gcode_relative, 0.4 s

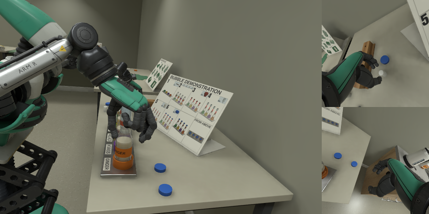R 441 -398 1019, 0 0 -100, 98 -21 0, 47, tips 15 15 124, 24 78 125, 6 78 125, -10 40 66, -21 39 59. L 562 382 867, 0 0 -100, -87 -49 0, 32, tips 15 -23 124, 24 -70 125, 7 -70 125, -10 -40 66, -22 -39 59. Base. Camera 385 -835 1231, 26 92 -30, 96 -24 12

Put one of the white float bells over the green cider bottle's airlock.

T1 G91 G1 X0.0 Y0.0 Z0.0 A0.0 B0.0 C0.0 S47.8
T2 G91 G1 X-0.1 Y1.3 Z-4.0 A0.0 B0.0 C0.0 S32.4
